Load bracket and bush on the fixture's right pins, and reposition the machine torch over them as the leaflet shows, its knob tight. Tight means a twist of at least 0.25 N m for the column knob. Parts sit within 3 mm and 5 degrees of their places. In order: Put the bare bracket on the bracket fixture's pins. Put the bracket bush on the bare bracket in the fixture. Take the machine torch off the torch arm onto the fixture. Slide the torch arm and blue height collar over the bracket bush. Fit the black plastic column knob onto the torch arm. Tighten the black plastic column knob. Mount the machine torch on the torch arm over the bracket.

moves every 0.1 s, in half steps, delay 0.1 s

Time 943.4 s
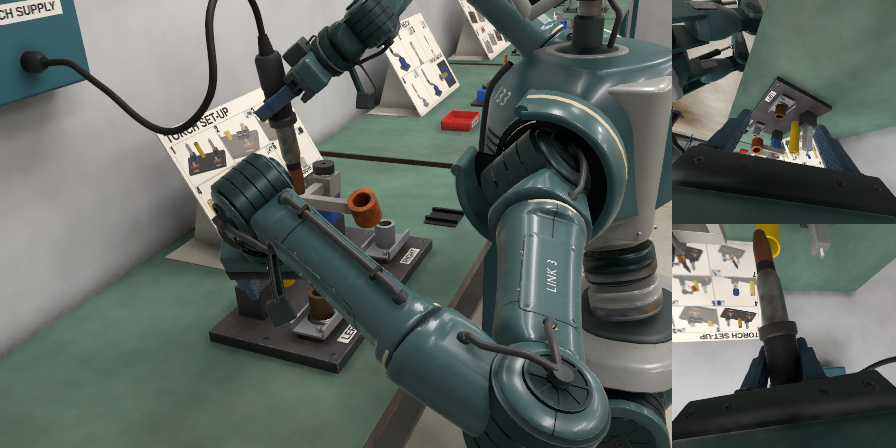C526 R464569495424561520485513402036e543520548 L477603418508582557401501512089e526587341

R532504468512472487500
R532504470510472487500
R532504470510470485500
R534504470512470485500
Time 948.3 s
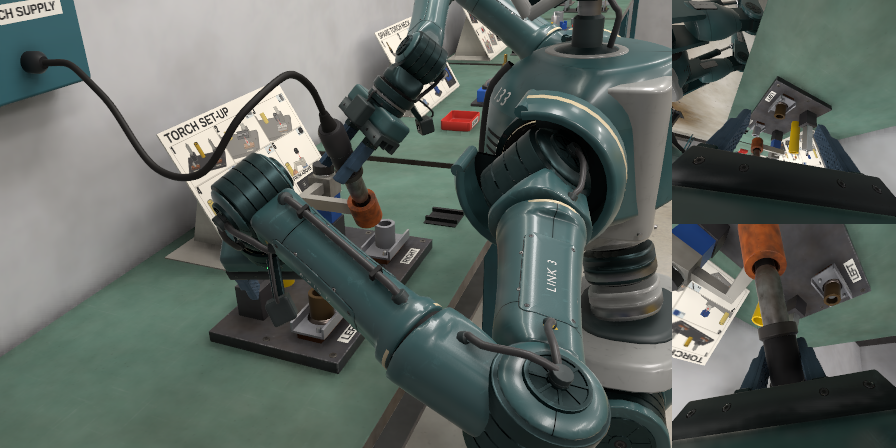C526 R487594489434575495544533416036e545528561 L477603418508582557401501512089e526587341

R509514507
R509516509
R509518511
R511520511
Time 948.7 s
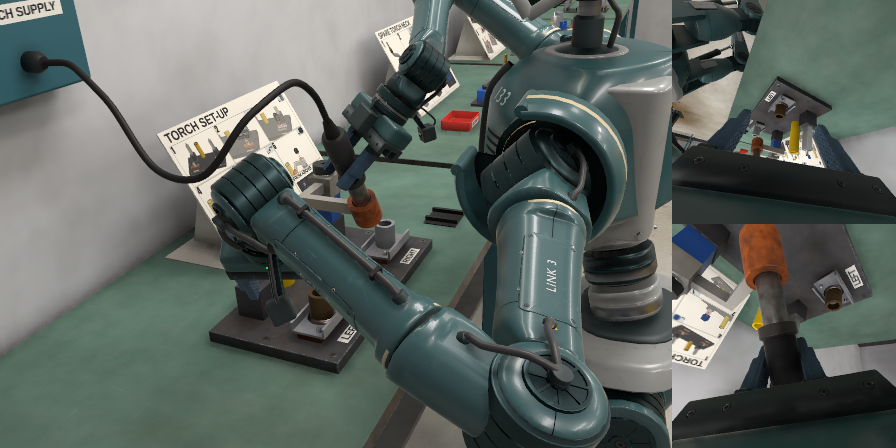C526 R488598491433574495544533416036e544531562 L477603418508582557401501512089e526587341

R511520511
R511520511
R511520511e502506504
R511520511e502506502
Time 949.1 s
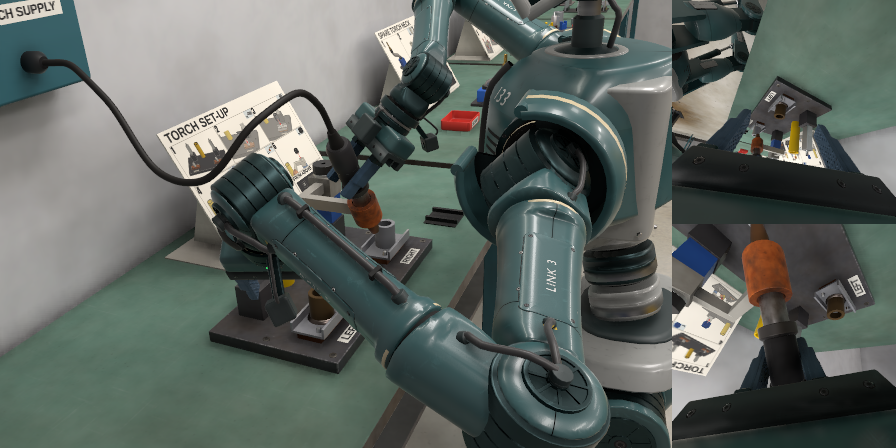C526 R490603494433574495543533416036e544533565 L477603418508582557401501512089e526587341

R509518509
R509516509
R507516509
R507514507
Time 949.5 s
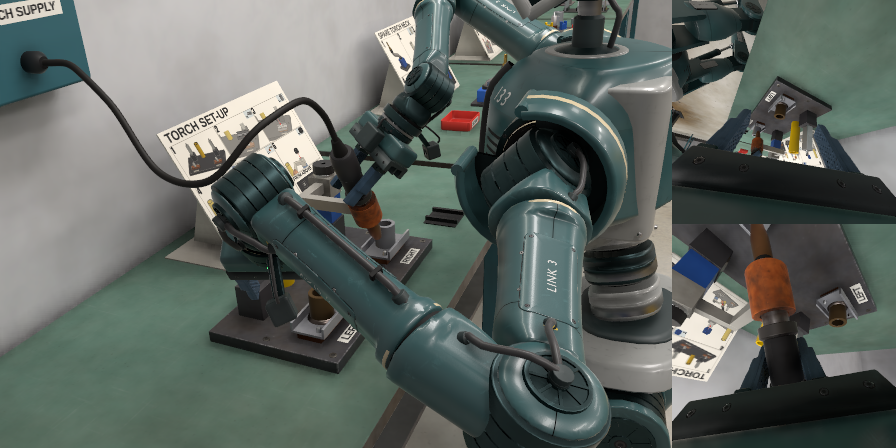C526 R491606496433574494543533416036e544535566 L477603418508582557401501512089e526587341

R505510505
R505508505
hold
hold
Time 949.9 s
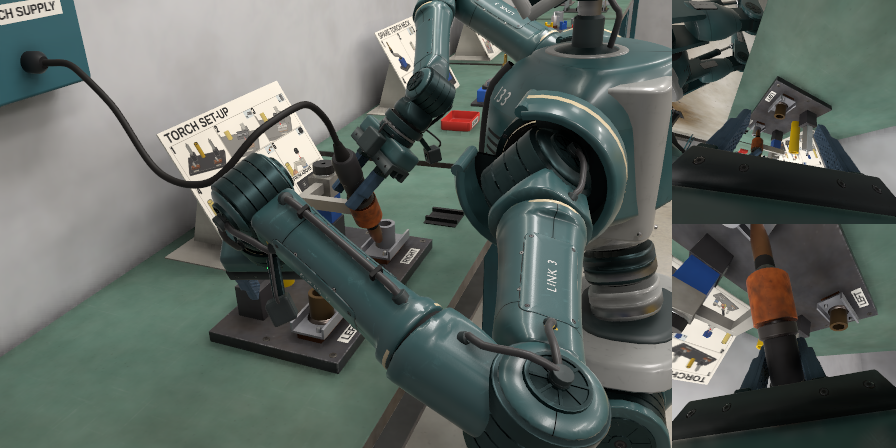C526 R491608497433574494543533416036e544536567 L477603418508582557401501512089e526587341

R504502500
hold
hold
R504500500
R502498498
R502496498
R500494498
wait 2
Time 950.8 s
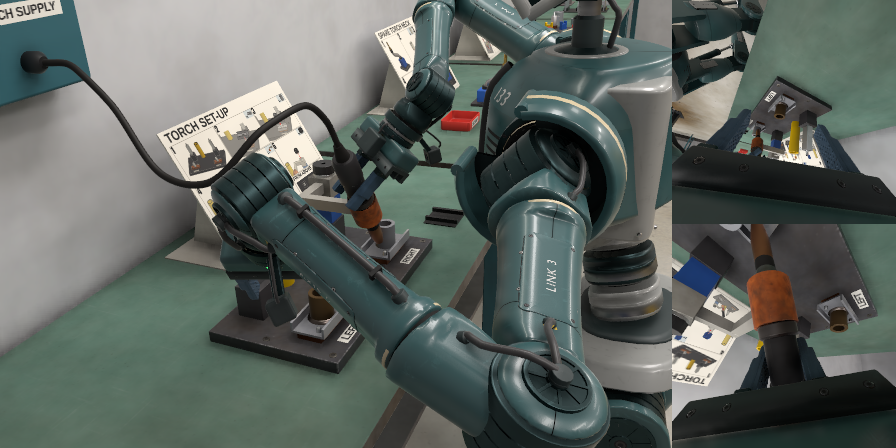C526 R491608497434575494544532416036e544536567 L477603418508582557401501512089e526587341

R500498498504500500529
R502500498
hold
R502504502
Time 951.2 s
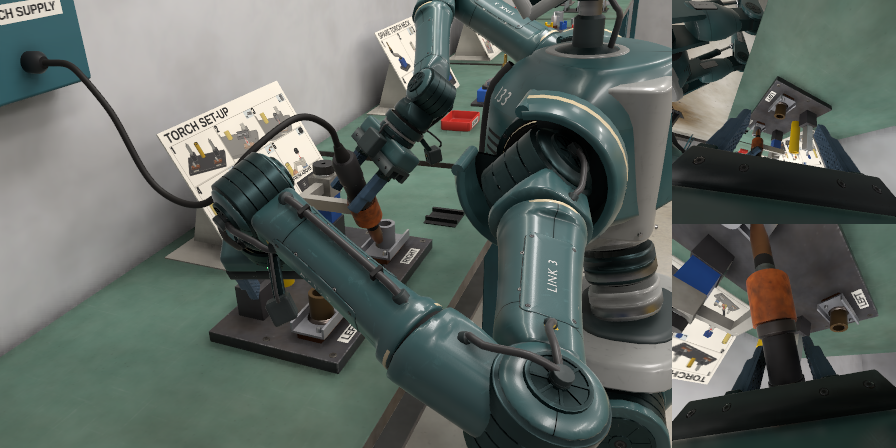C526 R491608496433574495543534416059e544536566 L477603418508582557401501512089e526587341

hold
hold
hold
hold
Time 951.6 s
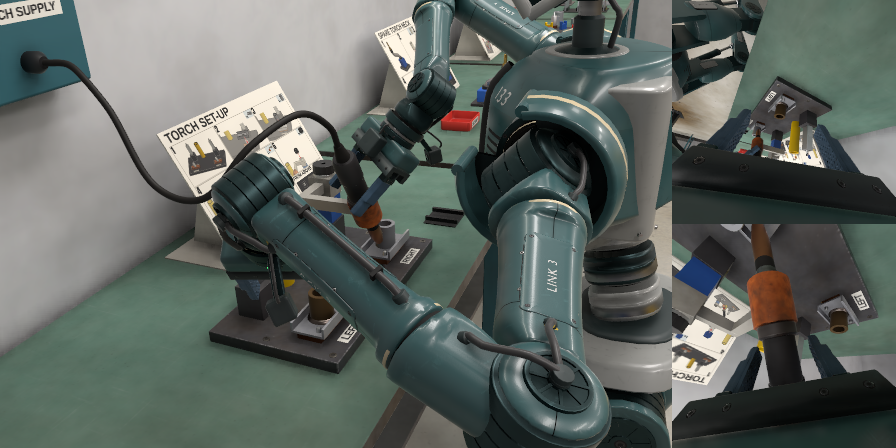C526 R491608496434575496544534417065e544536566 L477603418508582557401501512089e526587341

hold
R498502502
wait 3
R504494500
R510488501498500498500
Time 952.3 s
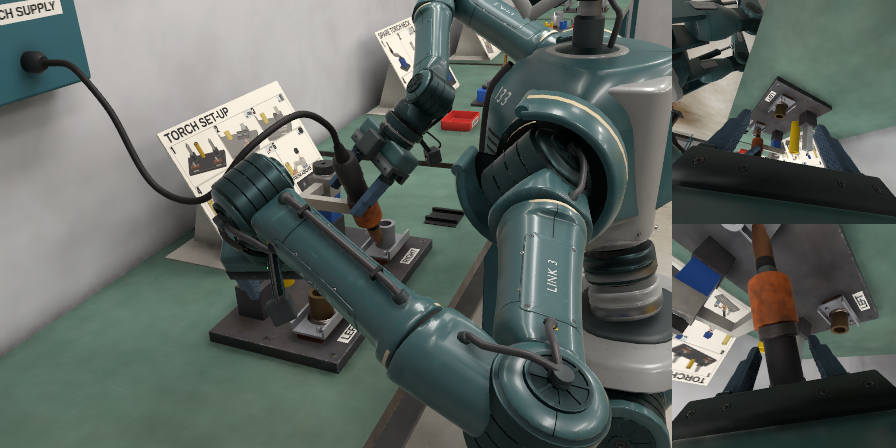C526 R492608497434575496544534417065e544536566 L477603418508582557401501512089e526587341

R516482502498498496500
R524476503498498496503
R530468504499498494500
R532462504499498494500
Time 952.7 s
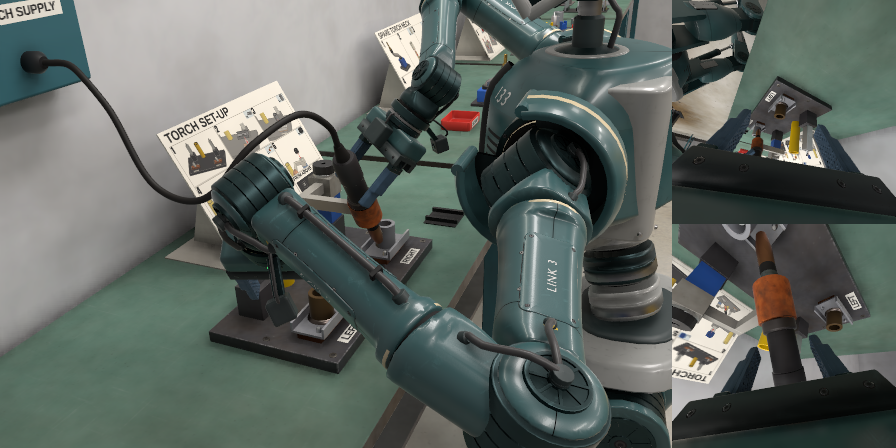C526 R496604497436576494545532417068e547533568 L477603418508582557401501512089e526587341

R532462506497496494500
R531464514497496492500
R529468526497496490500
R526472537497496488500e564502540
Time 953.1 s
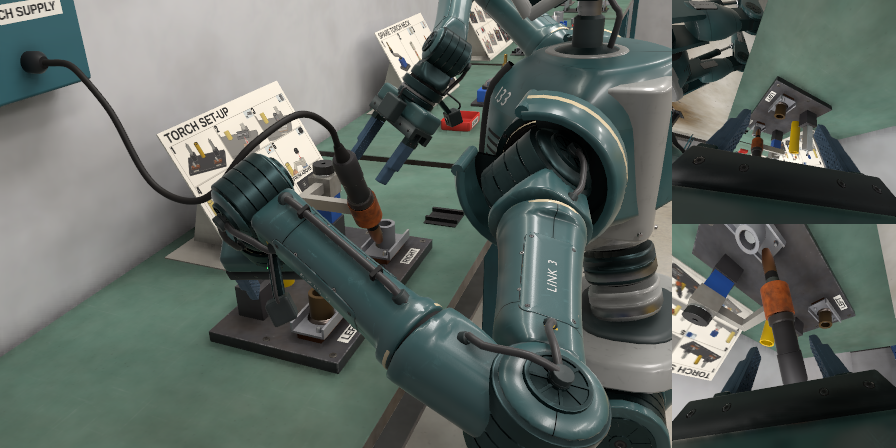C526 R503595501441580490550527417068e560530575 L477603418508582557401501512089e526587341

R524474551495496487500e573516547
R523476561496494485500e576530552
R524478567496494485500e575538547
R522478567496494485500e570540541
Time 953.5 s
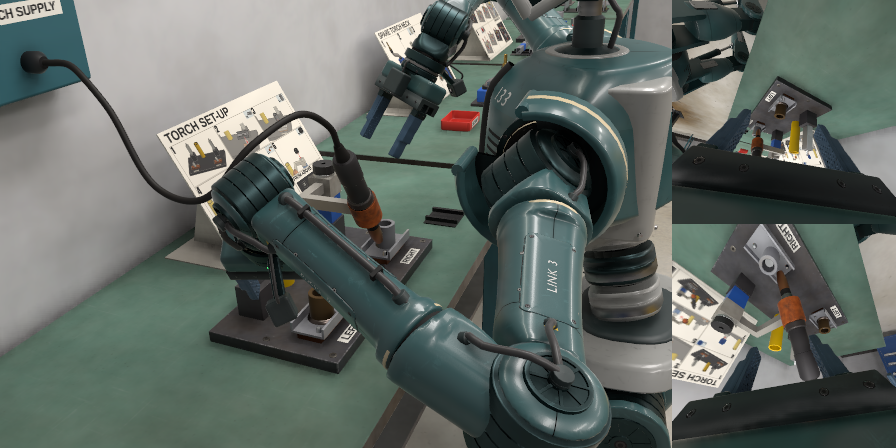C526 R509589513450586485555518419068e576535585 L477603418508582557401501512089e526587341

R522478567496494483500e563538532
R523480561496494483500
R518482549497496488500
R514488534499498492500
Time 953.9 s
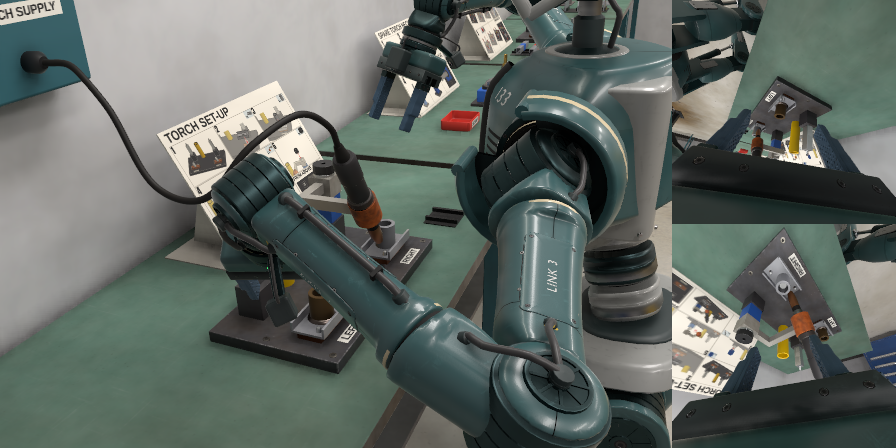C526 R514585526461590480560509421068e588543591 L477603418508582557401501512089e526587341

R511490526499498494500e507536513
R509492523499498494500e485564520
R509492527499498494500e470582518
R509490527501498494500e466586516
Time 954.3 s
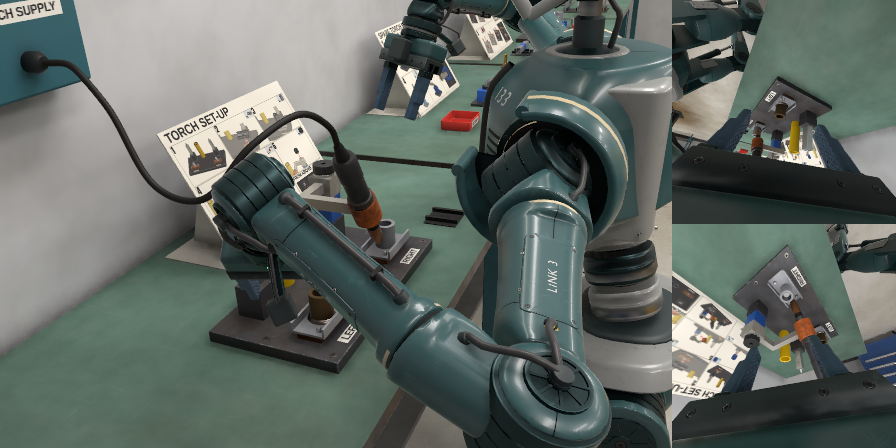C526 R516583532465591478562505422068e587555594 L477603418508582557401501512089e526587341

R511490527499498494500e463586508
R511490527499498494500e456588501
R509492527499498494500e456578495 Le498506502
R506492521498498496500e463558491
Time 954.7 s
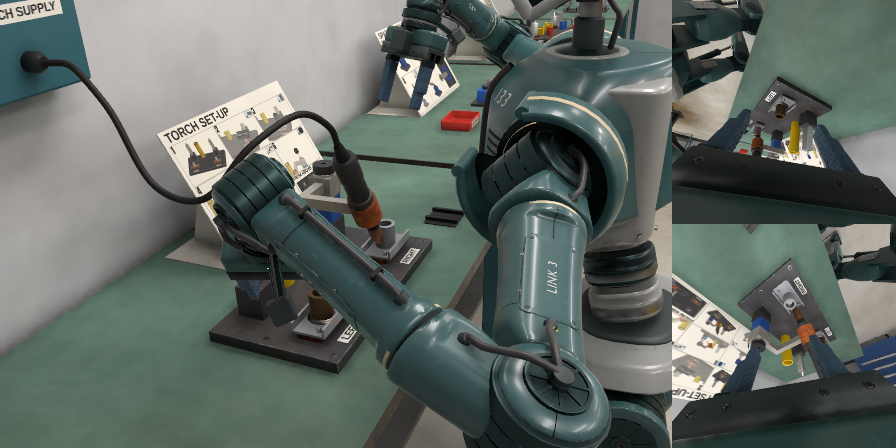C526 R519581538470593477564501423068e578574595 L477603418508582557401501512089e526588341

R503494512498500498500e477536493
R502498504
hold
hold
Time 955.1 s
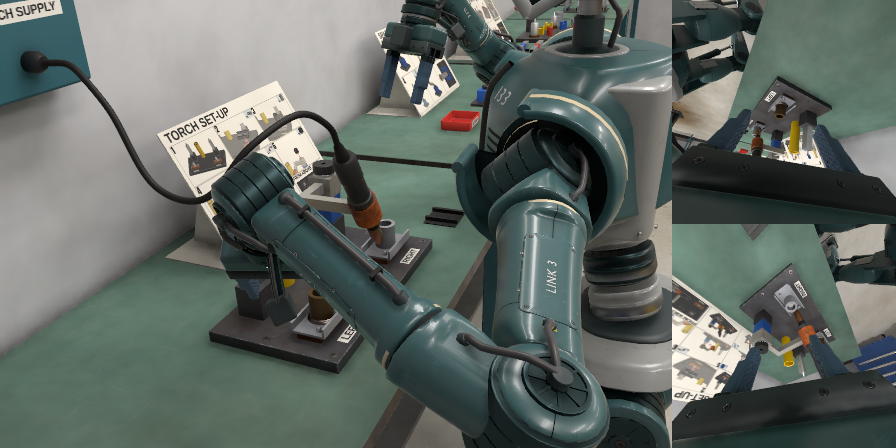C526 R519580540471593476564500423068e576578594 L477603418508582557401501512089e526588341

hold
hold
hold
hold
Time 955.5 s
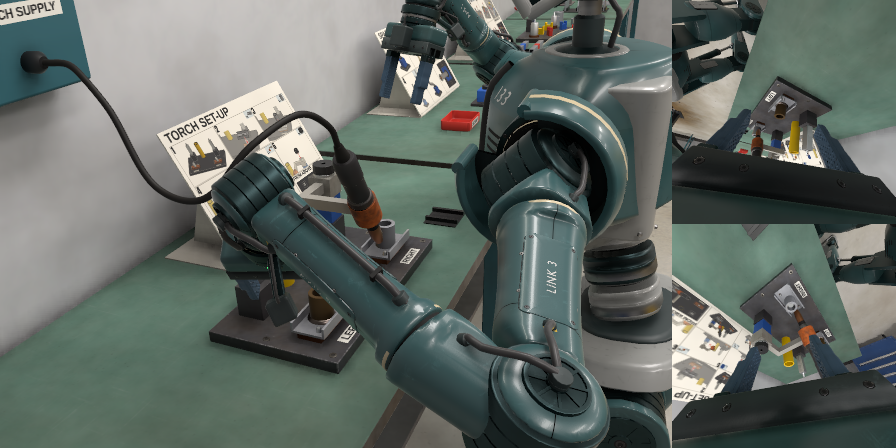C526 R519580540471593476564500423068e576578594 L477603418508582557401501512089e526588341

hold
hold
hold
hold
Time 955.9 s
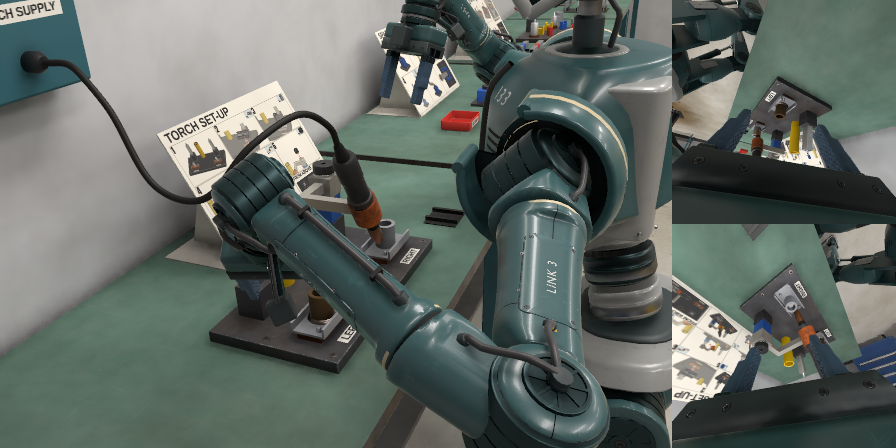C526 R519580540471593476564500423068e576578594 L477603418508582557401501512089e526588341

done
